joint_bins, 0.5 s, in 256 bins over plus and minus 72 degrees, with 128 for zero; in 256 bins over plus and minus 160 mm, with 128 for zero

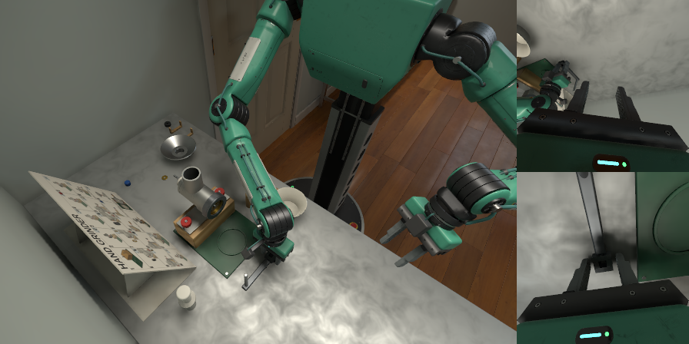R joints 52 -1 -78 64 51 -83 63, 571 99 14, 0 0 -100, 0 -100 0, 44. L joints 6 64 -5 130 66 -80 6, 482 355 262, 40 -22 -89, 53 85 2, 46. Torso joints 821. Base. Camera 889 293 864, -50 -39 -77, -64 77 2

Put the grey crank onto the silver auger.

128 128 128 127 128 128 128 6 128 128 128 128 128 128 128 107 128 128 128 128
